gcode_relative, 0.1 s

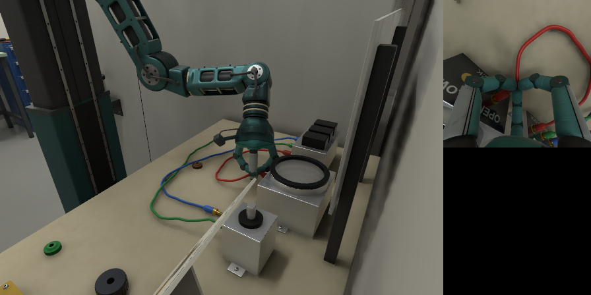R 516 -21 31, 6 -1 -100, -22 98 -2, 4, tips 0 -10 135, 9 5 135, -8 5 135. Base. Camera 669 -585 429, -35 80 -48, 92 40 -1

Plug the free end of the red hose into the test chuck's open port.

G91 G1 X-0.4 Y0.4 Z1.0 A0.0 B0.0 C0.0 S6.2
M100 (thumb) 0.0 -9.0 4.1
M100 (index) 11.0 6.0 6.1
M100 (middle) -11.0 6.0 6.0
M100 (base) -0.4 0.0 0.0
